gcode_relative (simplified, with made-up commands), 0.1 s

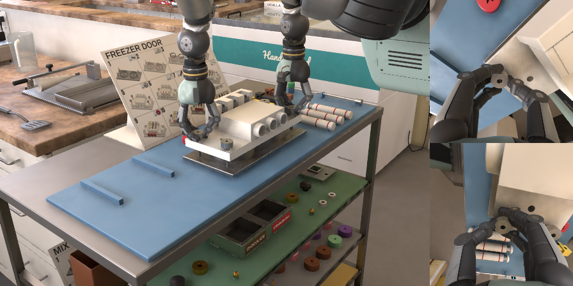R 442 -147 93, 0 0 -100, 96 27 0, 15, tips 0 -15 144, 23 4 143, 0 18 147, -23 4 143. L 538 138 93, -1 0 -100, -74 -67 0, 17, tips 0 14 143, 23 -6 143, 0 -20 148, -23 -5 143. Base. Camera -230 930 566, 61 -67 -42, -75 -66 -4

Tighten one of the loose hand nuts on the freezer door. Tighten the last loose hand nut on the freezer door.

T1 G91 G1 X-0.1 Y-0.4 Z0.0 A0.0 B0.0 C0.0 S16.8
T1 M100 (thumb) 0.0 -3.1 0.9
T1 M100 (index) 0.0 1.1 0.1
T1 M100 (middle) 0.0 2.0 0.1
T1 M100 (ring) 0.0 1.4 0.1
T2 M100 (thumb) 0.0 2.3 0.2
T2 M100 (index) 0.0 -1.3 0.1
T2 M100 (middle) 0.0 -2.4 0.5
T2 M100 (ring) 0.0 -1.1 0.0
